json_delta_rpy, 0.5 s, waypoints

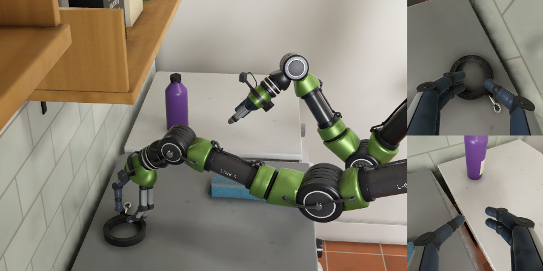R 629 -358 122, 56 -38 -74, -45 -89 11, 36, tips 0 -27 145, 12 26 147, -12 26 147. L 875 67 66, 33 20 -92, 81 -56 17, 34, tips 0 26 146, 12 -25 147, -12 -25 147. Camera 546 1277 970, 10 -87 -49, -99 -11 -1

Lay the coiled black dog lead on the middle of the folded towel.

{"right": {"position": {"x": -0.1, "y": 0.5, "z": 0.2}, "thumb": {"thumb_x": 0.0, "thumb_y": -0.3, "thumb_z": 0.0}, "index": {"index_x": 0.0, "index_y": 0.3, "index_z": 0.0}, "middle": {"middle_x": 0.0, "middle_y": 0.4, "middle_z": -0.1}}, "left": {"position": {"x": -24.0, "y": 27.3, "z": -8.7}, "rotation": {"roll": -0.6, "pitch": 0.5, "yaw": -0.1}, "thumb": {"thumb_x": 0.0, "thumb_y": -0.2, "thumb_z": 0.2}, "index": {"index_x": 0.0, "index_y": 0.2, "index_z": 0.2}, "middle": {"middle_x": 0.0, "middle_y": -0.5, "middle_z": 0.3}}}
